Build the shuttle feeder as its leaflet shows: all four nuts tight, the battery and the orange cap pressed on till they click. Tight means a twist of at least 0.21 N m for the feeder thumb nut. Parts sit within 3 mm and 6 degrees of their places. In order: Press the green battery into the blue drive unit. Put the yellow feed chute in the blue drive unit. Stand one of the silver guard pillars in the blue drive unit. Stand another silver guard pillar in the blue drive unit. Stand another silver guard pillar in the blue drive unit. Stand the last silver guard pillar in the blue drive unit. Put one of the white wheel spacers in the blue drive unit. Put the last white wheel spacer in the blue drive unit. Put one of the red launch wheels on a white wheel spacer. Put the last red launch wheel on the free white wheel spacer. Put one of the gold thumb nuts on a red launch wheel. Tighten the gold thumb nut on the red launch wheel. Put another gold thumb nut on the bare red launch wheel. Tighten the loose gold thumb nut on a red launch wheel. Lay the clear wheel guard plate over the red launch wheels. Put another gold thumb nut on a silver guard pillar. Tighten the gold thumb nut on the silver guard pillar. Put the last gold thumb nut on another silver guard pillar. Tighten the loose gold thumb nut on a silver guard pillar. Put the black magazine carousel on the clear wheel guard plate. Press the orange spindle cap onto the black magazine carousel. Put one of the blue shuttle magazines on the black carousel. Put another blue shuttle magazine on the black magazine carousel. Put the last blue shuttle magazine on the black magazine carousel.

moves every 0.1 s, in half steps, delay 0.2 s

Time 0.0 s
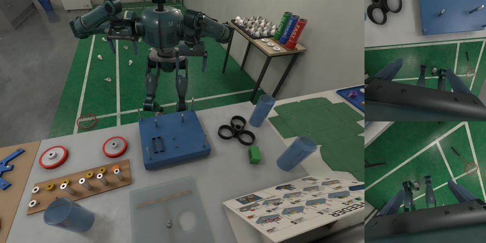C549 R424607466500600500400500505110e362587492 L512608424500600498400500506110e556585476

hold
B502499501
B509498504
B518496508
B528494512
B537492516
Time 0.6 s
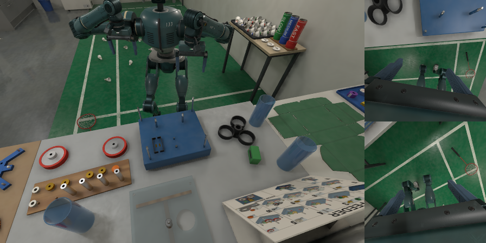C549 R424607463500600499400500504110e362587490 L513608423500600498400500505110e556585475

B545491520
B552489523
B558488526
B563487528
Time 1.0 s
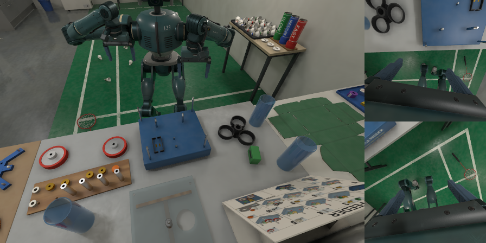C549 R425607445500600499400500499110e362587472 L515608409500600498400500500110e556585464

B566487529
B568486530
B570486531
B570486531
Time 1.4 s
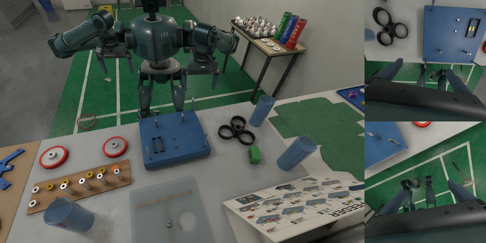C549 R428607415500600500400500491110e363587438 L521608387500600498400500492110e557585446

B568487531
B566487530
B562487528
B557488525
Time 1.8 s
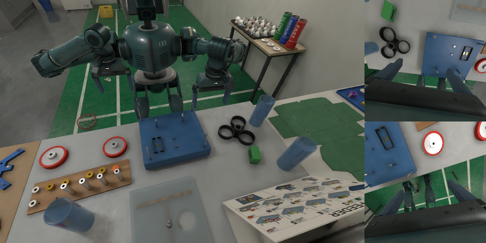C549 R435607383500600500402500481110e367587399 L530608363501600498402500483110e560585425

B551489522
B544491520
B536492517
B527494512
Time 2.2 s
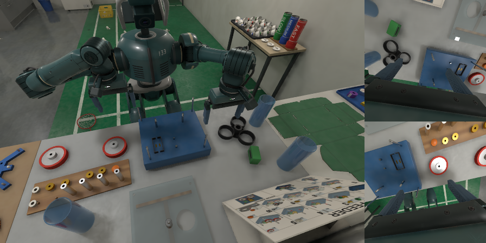C549 R442607358500600500403500474110e374587368 L538608345501600499403500476110e564585408

B518496508
B509498504
hold
hold
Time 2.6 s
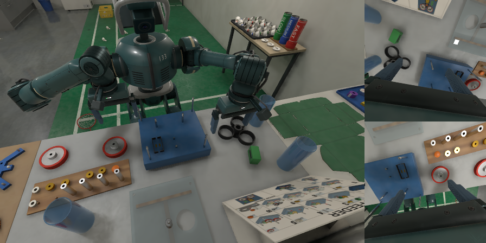C549 R446607347500600500404500471110e378587352 L542608337501600499404500472110e566585400

hold
hold
R490504490500504500500e486494507 L516510503500504500460e510498512
R477510483500510500500e471488515 L536520507500508500460e523494523
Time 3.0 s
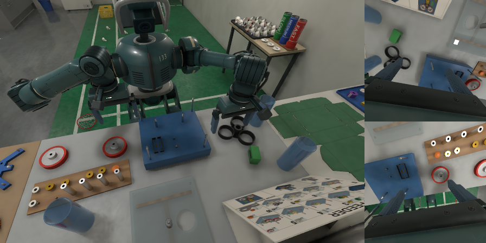C549 R446607347500600500404500471110e378587351 L542608337501600498404500472110e566585400

R463518473500518500500e455486524 L560532512500512500460e533492537
R455524466500522500500e449486530 L577540513500516500464e536490545
R448528460500524500500e449486532 L584544511500518500500e534504541
R448526458500524500500e453488530 L584544509500520500500e529516531
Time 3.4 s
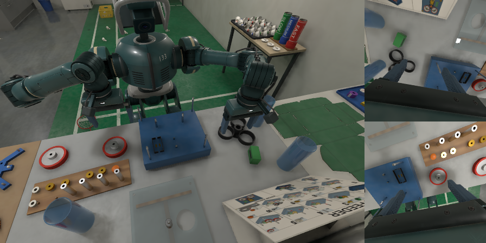C549 R440610342500600500402500480110e373585354 L551613339501600498402500479084e571584404

R446526458500524500500e459500526 L588550509500520500500
R446526460500524500500 L592552510500518500500
R446526462500524500500 L586554511500518500500
R451524466500522500500 L572554507500518500500
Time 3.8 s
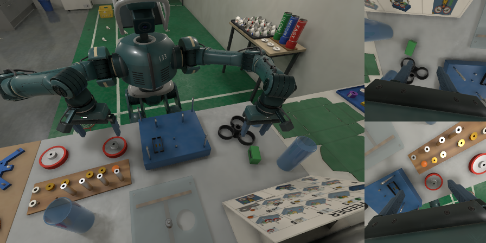C549 R431615335500600500400500495110e363583360 L567621340500600498400500491062e577586411

R463518473498516500500 L554558508500514500500
R475512483498510500500 L538562507500512498500
R490504492500506500500 L518574507500510498500e513526516
R496502496 L504580504500508500500e511526514
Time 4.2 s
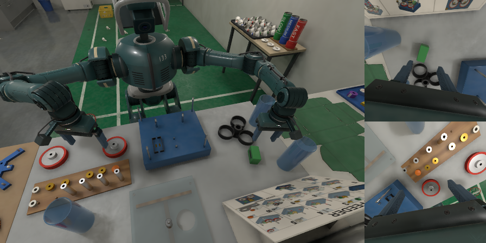C549 R421620327500600500401500511110e357587363 L583633342500600499400500504062e581593415

L498566502500504500500
R500500500 L498542498
L498520498500502500500
hold
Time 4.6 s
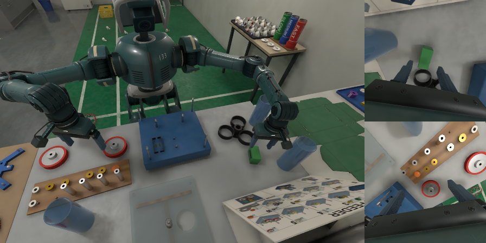C549 R419620326500600500401501513110e356587364 L585648343500600499400500509062e583598418

hold
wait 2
L500514498500502500500
L498528496
L496544496500502500500
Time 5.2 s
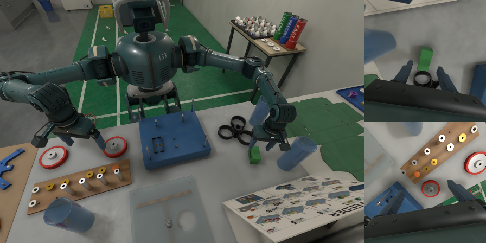C549 R419620326500600500401500513110e356587364 L585651343500600499401500510062e583599417

L496552498498502500500
L500556500
L504550502
L504536500
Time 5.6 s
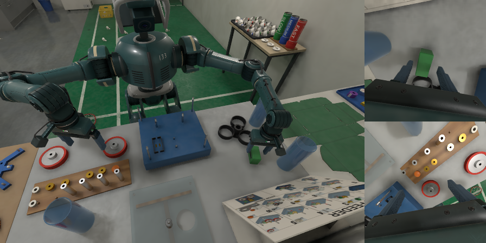C549 R419620326500600500401500513110e356587364 L584659342500600498401500512062e583603417

L502522500
L500510500
hold
hold
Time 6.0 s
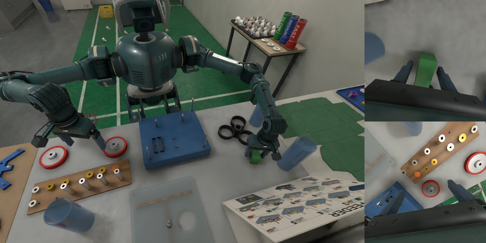C549 R419620326500600500401500513110e356587364 L585667342500600498401500512062e583606417

L500500500500500500460
L500500500500500500460
L500500500500500500460
L500500500500500500460
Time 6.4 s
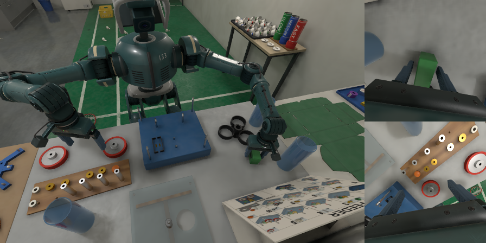C549 R419620326500600500401500513110e356587364 L585668342500600498401500512058e583606417

L500498500500500500460
hold
hold
hold
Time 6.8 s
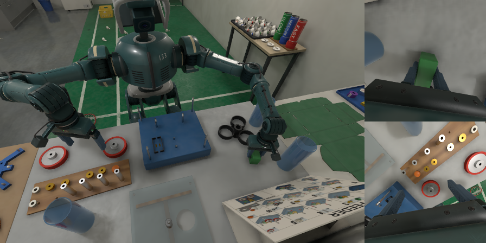C549 R419620326500600500401500513110e356587364 L585668342500600498401500512036e583606417

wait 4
L498474498
L498448498500498500500
Re500500500 L498422500500496500500e500464500
L498408502500494500500
L494394500500494500500
